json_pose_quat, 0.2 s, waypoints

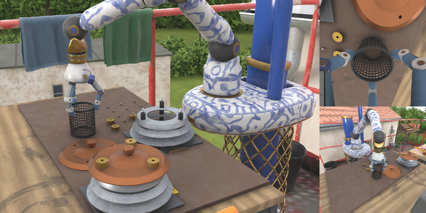R 590 -52 905, 0 0 -100, 91 -42 0, 78, tips 0 -48 146, 41 23 146, -40 23 146. Base. Camera 955 1092 1361, -46 -81 -36, -87 50 0
{"arm": {"position": [0.590, -0.052, 0.905], "rotation": [0.000, -0.841, -0.540, -0.001], "gripper": 0.078, "thumb": [0.000, -0.048, 0.146], "index": [0.041, 0.023, 0.146], "middle": [-0.040, 0.023, 0.146]}, "base": [0.000, 0.000, 0.000]}

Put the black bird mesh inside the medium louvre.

{"arm": {"position": [0.588, -0.050, 0.917], "gripper": 0.063, "thumb": [0.000, -0.039, 0.146], "index": [0.029, 0.016, 0.145], "middle": [-0.028, 0.016, 0.144]}}
